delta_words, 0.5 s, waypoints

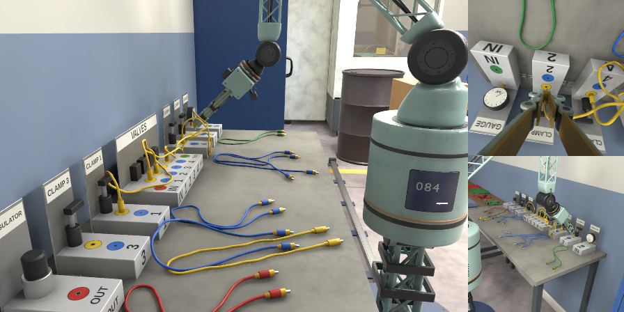R -125 303 1362, -71 69 10, -11 2 -99, 12. Camera 1249, 0 31 95, 100 1 0

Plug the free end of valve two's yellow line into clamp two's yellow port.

R left 17 down 7 away 3 tipaway 0 close 12
